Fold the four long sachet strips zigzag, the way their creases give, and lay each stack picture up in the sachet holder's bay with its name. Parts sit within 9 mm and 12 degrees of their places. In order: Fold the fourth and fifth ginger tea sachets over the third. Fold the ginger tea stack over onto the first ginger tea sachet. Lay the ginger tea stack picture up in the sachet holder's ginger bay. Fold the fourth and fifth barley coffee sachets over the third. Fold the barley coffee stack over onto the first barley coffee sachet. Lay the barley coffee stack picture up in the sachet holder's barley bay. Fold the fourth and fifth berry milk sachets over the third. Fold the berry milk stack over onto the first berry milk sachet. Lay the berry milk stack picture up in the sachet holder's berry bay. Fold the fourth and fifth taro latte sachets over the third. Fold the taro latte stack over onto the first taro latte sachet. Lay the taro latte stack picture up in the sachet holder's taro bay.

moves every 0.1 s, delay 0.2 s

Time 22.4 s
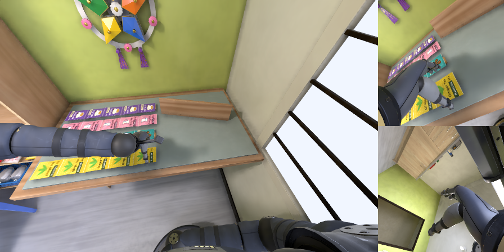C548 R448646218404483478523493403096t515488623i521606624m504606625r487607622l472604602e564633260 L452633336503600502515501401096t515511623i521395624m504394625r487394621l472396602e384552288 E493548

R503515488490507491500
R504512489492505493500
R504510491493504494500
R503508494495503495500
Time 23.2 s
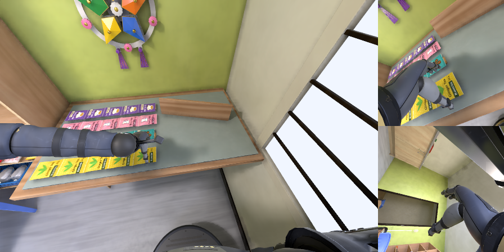C548 R451657211400500496504467406096t515488623i521606624m504606625r487607622l472604602e570634244 L452633336503600502515501401096t515511623i521395624m504394625r487394621l472396602e384552288 E493548

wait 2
L500503500
L500507500
L500513500
L500517500
L500520499
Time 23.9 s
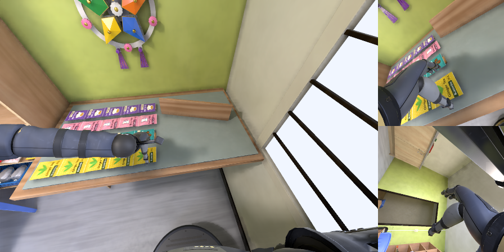C548 R451657211400501496504467406096t515488623i521606624m504606625r487607622l472604602e570634244 L452634336503600502515501401096t515511623i521395624m504394625r487394621l472396602e384553288 E493548

L500519500
L500514500e504506503
L500508500
L500504500
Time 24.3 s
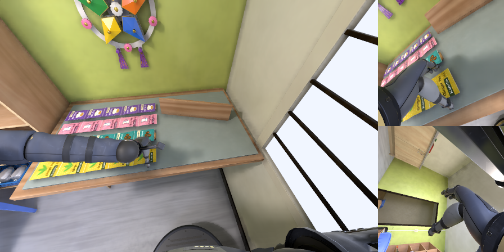C548 R451657211400501496504467406096t515488623i521606624m504606625r487607622l472604602e570634244 L452643336503600502515501401096t515511623i521395624m504394625r487394621l472396602e385559289 E493548

hold
hold
Lt500488501i500506501m500509500r500509500l500506503
Lt500484501i500510501m500512500r500513500l500509505
